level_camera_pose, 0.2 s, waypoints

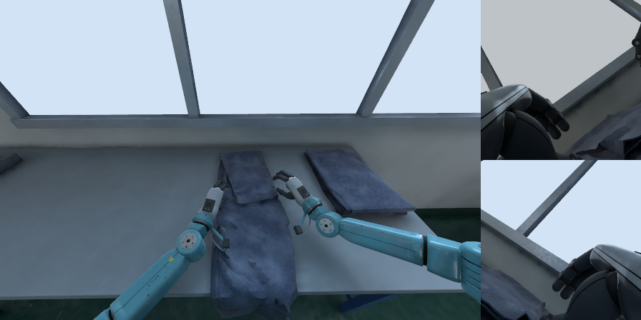R 150 487 430, -44 57 69, -24 -82 52, 33, tips 15 23 125, 21 71 125, 4 71 125. L -60 492 393, 25 57 78, -11 82 -56, 33, tips 15 -23 125, 21 -71 125, 4 -71 125. Base. Head 0 40. Camera 552, 0 64 77, 100 0 0
R537622357456557569476418552033t500500500i500500500m500500500 L485623348525557578489582444033t500500500i500500500m500500500 B500500500 E500500

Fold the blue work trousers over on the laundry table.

R540619354456557569476418552034t500499500i500501500m500501500 L483620345525557578489582444034
